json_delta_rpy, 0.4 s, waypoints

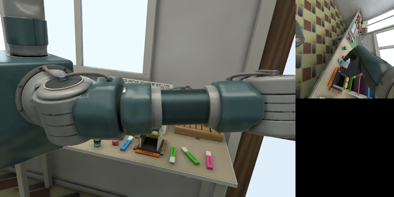R 392 -8 172, 35 20 -92, -50 87 0, 10, tips 15 29 124, 15 63 125, 6 45 63, -10 42 56, -22 42 51. Base. Camera -78 -471 542, 70 64 -32, 69 -72 8

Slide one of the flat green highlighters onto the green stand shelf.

{"arm": {"position": {"x": 16.1, "y": 6.9, "z": -3.3}, "rotation": {"roll": 1.2, "pitch": 0.1, "yaw": 0.5}, "grip": 0.00, "thumb": {"thumb_x": 2.3, "thumb_y": 20.4, "thumb_z": -6.9}, "index": {"index_x": 4.0, "index_y": -20.0, "index_z": -7.1}, "middle": {"middle_x": 0.0, "middle_y": 0.1, "middle_z": 0.0}, "ring": {"ring_x": -0.2, "ring_y": 0.2, "ring_z": -0.1}, "little": {"little_x": 0.4, "little_y": 0.0, "little_z": -0.2}}, "base": {"forward": 0.0, "left": 0.3, "turn_left": 0.0}}
